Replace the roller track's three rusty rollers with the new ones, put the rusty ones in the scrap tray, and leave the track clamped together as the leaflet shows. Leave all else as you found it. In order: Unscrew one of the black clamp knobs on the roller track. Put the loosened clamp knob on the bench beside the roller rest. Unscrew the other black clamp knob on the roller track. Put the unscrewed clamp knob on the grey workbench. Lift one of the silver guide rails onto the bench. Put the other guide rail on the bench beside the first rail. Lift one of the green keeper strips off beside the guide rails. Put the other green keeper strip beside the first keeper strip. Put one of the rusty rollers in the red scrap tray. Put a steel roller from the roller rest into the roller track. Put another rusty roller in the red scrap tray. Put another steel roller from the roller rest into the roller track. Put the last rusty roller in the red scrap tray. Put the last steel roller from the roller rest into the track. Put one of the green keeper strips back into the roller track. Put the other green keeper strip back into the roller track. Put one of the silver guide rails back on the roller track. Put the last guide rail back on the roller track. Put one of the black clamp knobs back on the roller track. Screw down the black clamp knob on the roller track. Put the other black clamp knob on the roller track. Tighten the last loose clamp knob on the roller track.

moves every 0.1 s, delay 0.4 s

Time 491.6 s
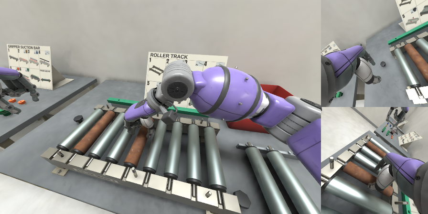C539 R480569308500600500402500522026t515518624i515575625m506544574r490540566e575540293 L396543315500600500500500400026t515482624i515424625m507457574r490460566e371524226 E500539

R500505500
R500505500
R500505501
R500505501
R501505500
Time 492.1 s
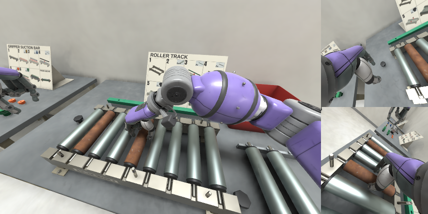C539 R480572308500600500402500522026t515518624i515575625m506544574r490540566e575541293 L396543315500600500500500400026t515482624i515424625m507457574r490460566e371524226 E500539

R501503500
R500501500
hold
hold
Rt500505500i500495500
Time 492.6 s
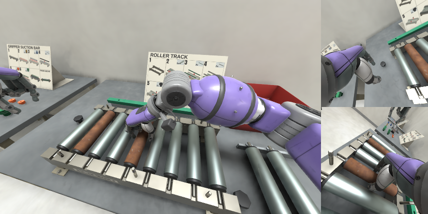C539 R480575308500600500402500522026t515518624i515575625m506544574r490540566e576543292 L396543315500600500500500400026t515482624i515424625m507457574r490460566e371524226 E500539

R500501500
hold
Rt500504499i500495499
Rt501515497i502485497m500500498r500500498
Rt502526493i503476492m500500497r500500497
Rt502529492i503473491m500500497
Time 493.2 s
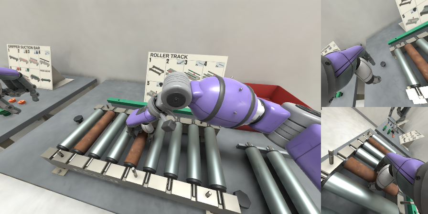C539 R480575308500600500402500522023t515520624i515572626m506544574r490540566e576543292 L396543315500600500500500400026t515482624i515424625m507457574r490460566e371524226 E500539

Rt502529491i503473490m500500497r500500497
Ri504473491m500500497r500500497
Rm500500497
Rt503529491m500500497r500500497
R500498500
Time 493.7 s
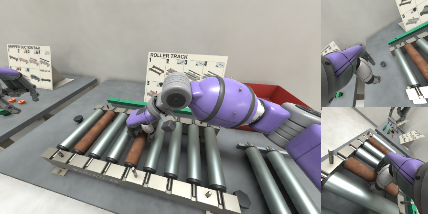C539 R480575308500600500402500522020t515521624i515570625m506544571r490540563e576543292 L396543315500600500500500400026t515482624i515424625m507457574r490460566e371524226 E500539

R500497500m500500497r500501497
R500495500
R500493500m500500497r500501498
R500492500
R500493500
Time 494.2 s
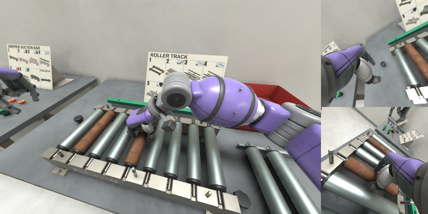C539 R480575308500600500402500522020t515522624i516570625m507544567r490540559e576543292 L396543315500600500500500400026t515482624i515424625m507457574r490460566e371524226 E500539

R500493500m500501499r500501499
R500493500
R500493499
R499493499
R499493500
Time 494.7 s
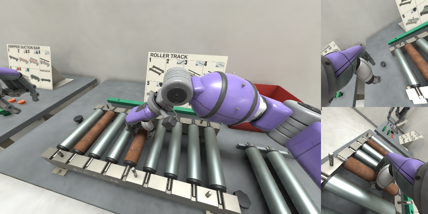C539 R480572308500600500402500522020t515522624i516570625m507544563r490541557e576542292 L396543315500600500500500400026t515482624i515424625m507457574r490460566e371524226 E500539

R500493501
R500493500
R500494500
R500496500
hold
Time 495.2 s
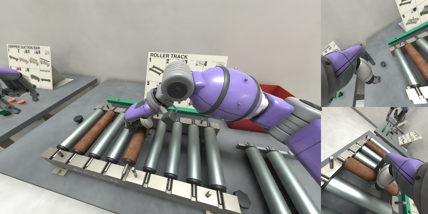C539 R480569308500600500402500522020t515522624i516570625m507545563r490542556e575540293 L396543315500600500500500400026t515482624i515424625m507457574r490460566e371524226 E500539

hold
hold
R500495499e501494501
R500489499
R500482500
